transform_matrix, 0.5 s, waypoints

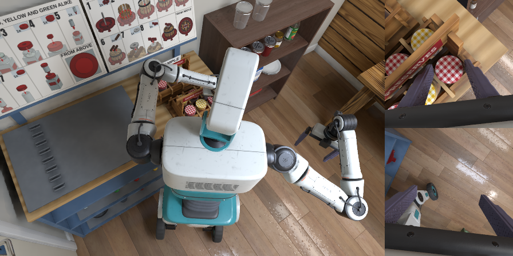R 190 -484 1007, 0 0 -100, -50 -86 0, 128. L 498 -47 925, 39 -1 -92, -2 -100 0, 64. Base. Camera -311 116 2054, 48 -5 -88, 4 -100 8
right matrix: 0.864 -0.503 0.002 0.190 -0.503 -0.864 0.002 -0.484 0.000 -0.003 -1.000 1.007; gripper: 0.128
left matrix: 0.921 -0.018 0.388 0.498 -0.017 -1.000 -0.007 -0.047 0.388 0.000 -0.922 0.925; gripper: 0.064
base: 0.000 0.000 0.000

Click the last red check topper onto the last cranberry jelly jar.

left matrix: 0.921 -0.018 0.389 0.498 -0.016 -1.000 -0.007 -0.047 0.389 0.001 -0.921 0.926; gripper: 0.057
